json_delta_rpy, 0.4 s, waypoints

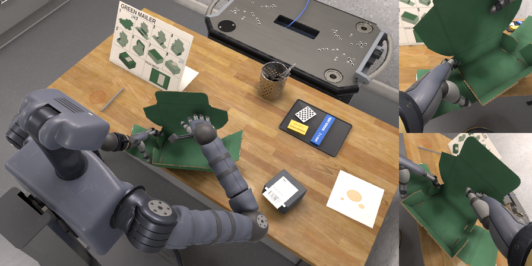R 472 -59 923, 0 -1 -100, 70 71 0, 28, tips 55 104 74, 27 141 101, 4 153 102, -18 145 97, -40 123 85. L 387 90 805, 11 -55 -83, -96 -27 5, 96, tips 2 -9 125, 22 -130 106, 3 -129 108, -12 -131 105, -31 -125 83. Base. Camera -102 -491 2063, 45 32 -83, 59 -81 0

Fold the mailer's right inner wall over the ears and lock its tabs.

{"right": {"position": {"x": -52.5, "y": -19.7, "z": -1.2}, "rotation": {"roll": -3.4, "pitch": 2.6, "yaw": 7.4}, "thumb": {"thumb_x": 0.2, "thumb_y": 0.5, "thumb_z": 0.0}, "index": {"index_x": 0.3, "index_y": 2.8, "index_z": -3.6}, "middle": {"middle_x": -0.1, "middle_y": 0.1, "middle_z": -0.1}, "ring": {"ring_x": -0.3, "ring_y": -0.5, "ring_z": 0.4}, "little": {"little_x": -0.2, "little_y": 0.6, "little_z": 0.2}}, "left": {"position": {"x": -0.6, "y": -0.7, "z": -0.1}, "rotation": {"roll": -0.2, "pitch": 0.7, "yaw": -0.1}, "thumb": {"thumb_x": -0.4, "thumb_y": 0.2, "thumb_z": -0.1}, "index": {"index_x": -4.9, "index_y": 0.8, "index_z": -0.1}, "middle": {"middle_x": 3.9, "middle_y": 1.7, "middle_z": 1.0}, "ring": {"ring_x": 0.1, "ring_y": -0.2, "ring_z": 0.2}, "little": {"little_x": -0.6, "little_y": -0.6, "little_z": 0.3}}}
